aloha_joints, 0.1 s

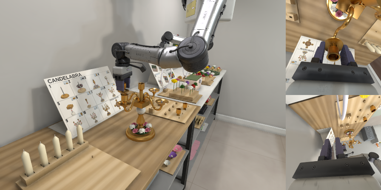R joints -38 23 12 140 52 -79 -49, 222 -255 300, 28 49 -82, -86 50 0, 15. L joints 18 36 -36 99 39 -94 11, 440 272 221, -1 1 -100, 39 92 0, 45. Torso joints 634. Base. Camera 333 1071 473, 1 -94 -34, -100 -2 2
[0.317, 0.625, -0.627, 1.735, 0.687, -1.641, 0.196, 0.48, -0.671, 0.402, 0.204, 2.442, 0.908, -1.371, -0.859, 0.16, 0.634, 0.000, 0.000, 0.000]

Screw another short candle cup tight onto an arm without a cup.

[0.317, 0.625, -0.627, 1.735, 0.687, -1.641, 0.196, 0.44, -0.671, 0.402, 0.204, 2.442, 0.908, -1.371, -0.859, 0.16, 0.634, 0.000, 0.000, 0.000]
